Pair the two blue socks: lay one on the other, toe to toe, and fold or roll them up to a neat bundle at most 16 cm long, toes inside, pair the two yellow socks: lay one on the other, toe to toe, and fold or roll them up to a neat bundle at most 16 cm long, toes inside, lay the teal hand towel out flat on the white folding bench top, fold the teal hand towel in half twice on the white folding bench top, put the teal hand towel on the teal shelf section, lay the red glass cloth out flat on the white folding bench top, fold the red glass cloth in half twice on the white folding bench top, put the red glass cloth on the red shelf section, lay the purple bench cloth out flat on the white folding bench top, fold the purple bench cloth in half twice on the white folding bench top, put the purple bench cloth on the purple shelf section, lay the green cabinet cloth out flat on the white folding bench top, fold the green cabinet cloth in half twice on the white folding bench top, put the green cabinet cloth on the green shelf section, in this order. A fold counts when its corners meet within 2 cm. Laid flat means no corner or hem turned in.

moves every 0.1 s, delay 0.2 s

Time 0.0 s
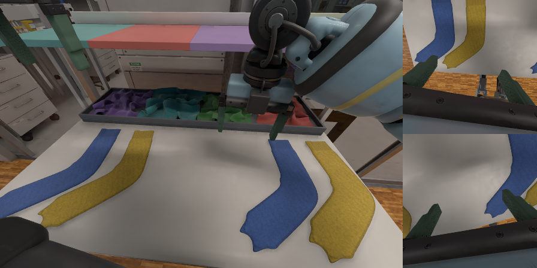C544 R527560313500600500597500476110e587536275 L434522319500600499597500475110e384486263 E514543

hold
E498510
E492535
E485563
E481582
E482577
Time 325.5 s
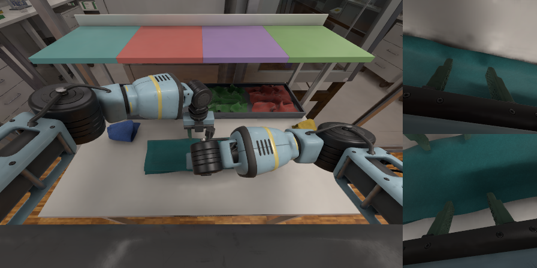C552 R503624314501591542600497504060e580571295 L498624342500600494600500505061e436551302 E500552

hold
L500500500
hold
R500502500 L500502500
R500505500 L500505500
R499509500 L500508500
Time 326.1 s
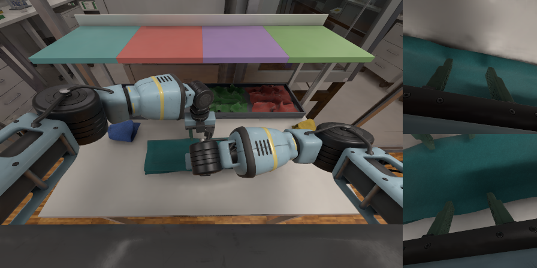C552 R503624314501591542600497504060e579571295 L499625342501600494600500505061e437551302 E500552

R499511499 L500511501
R500512499 L500512501
R500511500e501502498 L500511501
R500509500e501501499 L500508501
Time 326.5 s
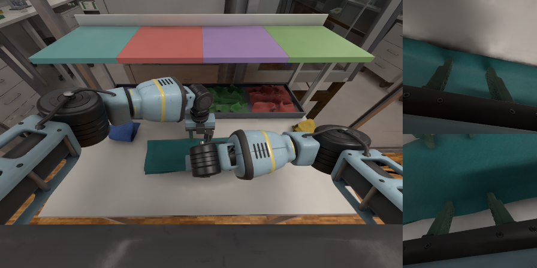C552 R503627313501591542600497504060e579573295 L499628342501600494600500505061e438553302 E500552

R500506500e501502499 L500506501
R501506499500500500500e501503499
hold
hold
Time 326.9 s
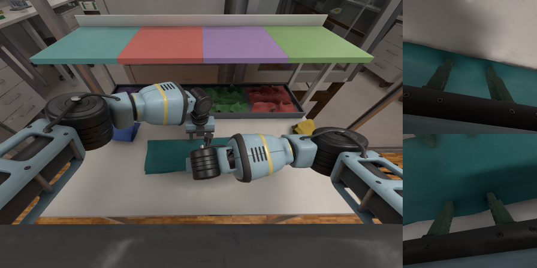C552 R503631314500591542600498504059e579574295 L499631343501600494600500505061e439555302 E500552

R500506500499500500492 L500505500500501500490
R500507500499500500490 L500507500500501500490
R501507499499500499490 L500507500500500500490
R502507500499500499494 L499507500500500500493
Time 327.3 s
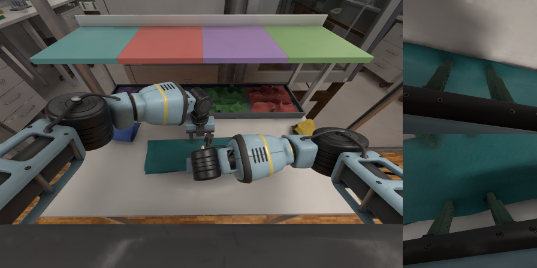C552 R503631314499590543600499504059e579574295 L499632343501600494600500505059e439555302 E500552

hold
hold
hold
hold
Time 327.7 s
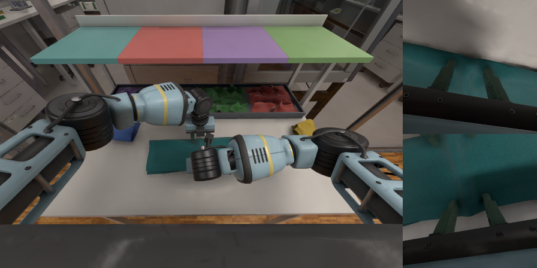C552 R502631314499590543600499505045e580574295 L499632343501600495600499504051e439556302 E500552

hold
R502507500499500499490 L499507500499500501490
R502507500499500499490 L499507500499500501490
hold
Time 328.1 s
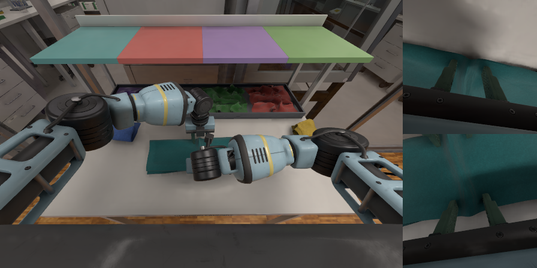C552 R502631314499590543600499505045e580574295 L499632343501600495600499504039e439556302 E500552

L499507500500500500500
R501507500499500499493 L499507500500500500493
hold
R502507500498500499490 L499507500500500501490
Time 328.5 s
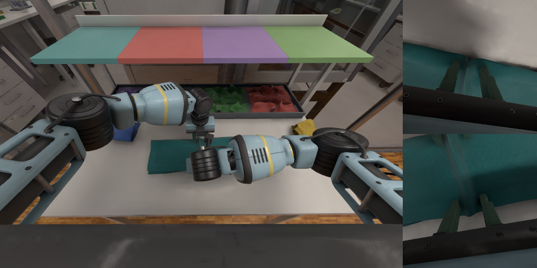C552 R502631314499590544600499505031e579574295 L499632343501600494600499504031e439556302 E500552

R502507500498500499490 L499507500500500501490
R502507500499500499492 L499507500500500501490
L499507500499500500490
R501507500499500499492 L498507500499500500491
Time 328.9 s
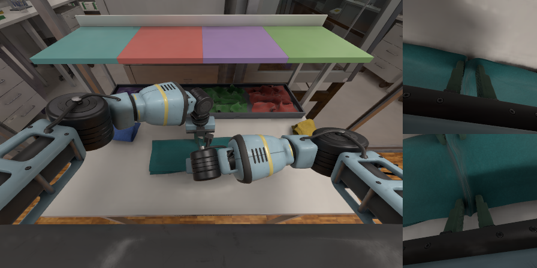C552 R502631314499590543600498505017e579574295 L499632343501600495600500504019e439556302 E500552

hold
R501507500498500500495 L498507501500500501492
R501507500498500500495 L499507500500500501492
L499508500500500501492
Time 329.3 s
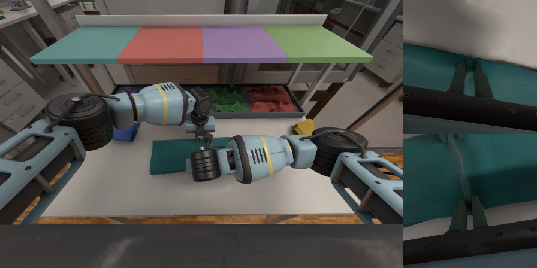C552 R502631314500590544600498505008e579574295 L499631343501600494600499504016e439556302 E500552

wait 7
R502505500 L499505500
R502502500 L499502500
R502497501 L500497501
R502491501 L500492501
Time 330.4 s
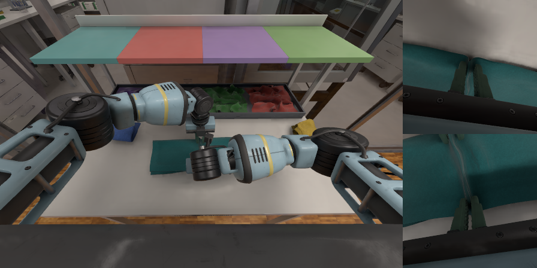C552 R502630314499590543600498505007e579574295 L499631343501600494600500504015e439555302 E500552

R502485500499500499490 L501487500500500500494
R502483500 L501484499499500501494
R501484500500501500500 L501484500499499501495e502488501
R502487500 L502486500500499500495
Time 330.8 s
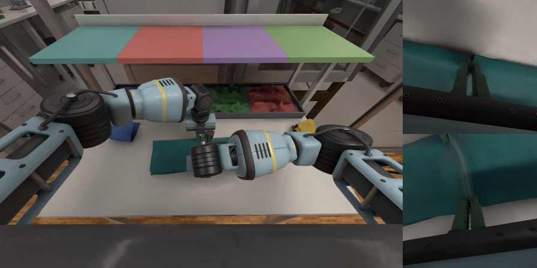C552 R503626313500591542600497505005e580572295 L500627343500600494600500504010e438553302 E500552

R501490500 L502490500500500500495
R501493500e500493503 L501493500
R500497500
hold
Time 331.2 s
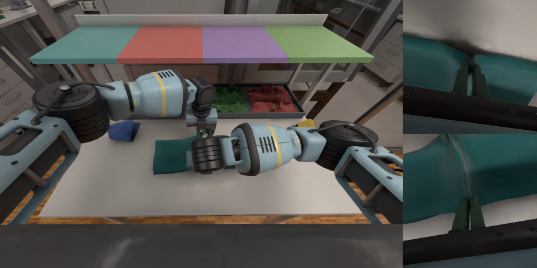C552 R504620313500591542600498504005e580570296 L500621343500600494600501505009e439549302 E500552

hold
hold
R500501500499500500514
R500501500499500500505
R500501500500500500500
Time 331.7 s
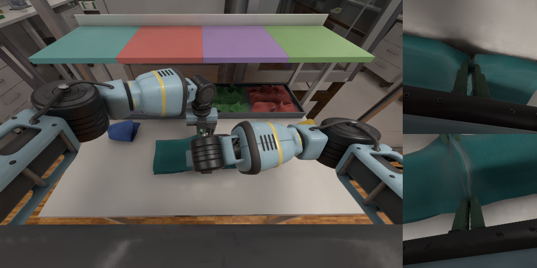C552 R504619313500591542600498504005e580568296 L500620342500600494600501505009e439549302 E500552

hold
hold
hold
R500500500500500500510
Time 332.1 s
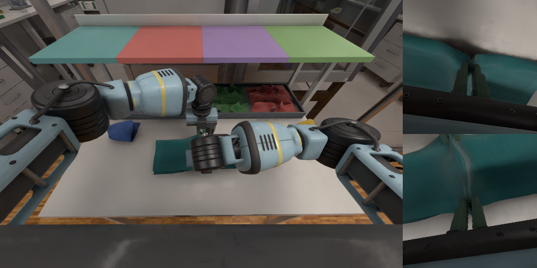C552 R504619313500591542600498504010e580568296 L500620342500600494600501505009e439549302 E500552

R500501500
R500502500500500500518
hold
R500502501500500500504
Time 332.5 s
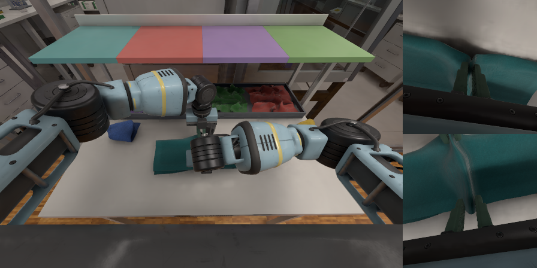C552 R504620313500591542600498504026e580568296 L500620342500600494600501505009e439549302 E500552

R500505502
R500507502500500500504
R500509502
R500511502500500500504
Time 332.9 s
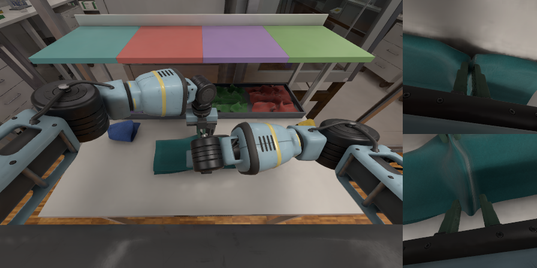C552 R504621314500591542600497504038e580569296 L500620342500600494600501505009e439549302 E500552

R500512502
R500511502500500500504
R499509502
R499506501
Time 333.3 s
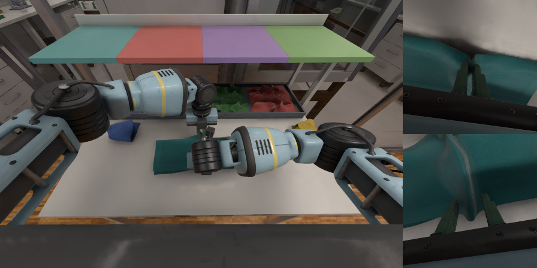C552 R504626315501591542600497504046e580571295 L500620342500600494600501505009e439549302 E500552

hold
hold
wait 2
R500499500500500500491
R500499500500500500482
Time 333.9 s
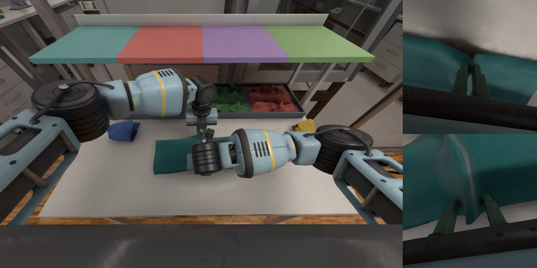C552 R503628315500591542600497504046e580572295 L500620342500600494600501505009e439549302 E500552

R500499500
hold
hold
hold
hold
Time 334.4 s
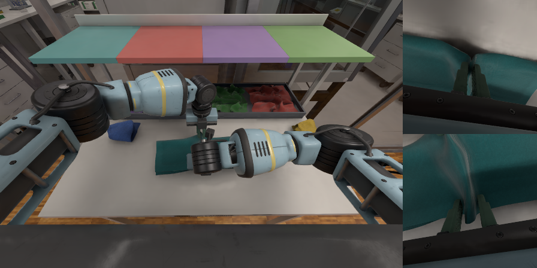C552 R503627315500591542600497504028e580572295 L500620342500600494600501505009e439549302 E500552

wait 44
R500500500500500500490
hold
hold
hold
R500500500500500500491
hold
